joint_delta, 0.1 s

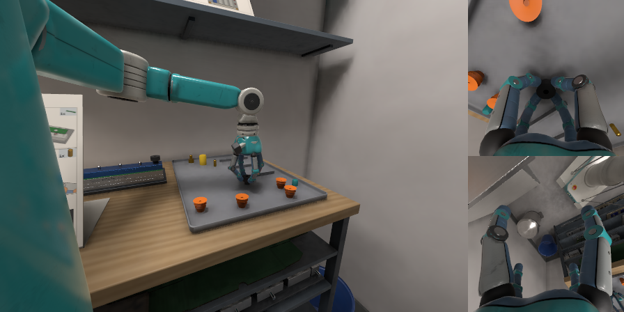R joints 85 54 -69 104 -83 92 158, 448 -180 1044, 0 0 -100, 0 100 0, 126, tips 0 -73 123, 72 0 123, 0 72 123, -72 0 123. L joints 59 72 -63 90 87 -80 13, 483 423 920, 1 0 -100, -96 29 -1, 25, tips 0 20 121, 19 0 121, 0 -19 121, -19 0 121. Torso joints 475. Base. Head 50 15. Camera 137 72 1117, 62 74 -26, 77 -64 0

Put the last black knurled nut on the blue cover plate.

Rt500500500i500500500m500500500 L520512512506515471500485t500495498i488500494m500510495r510500495
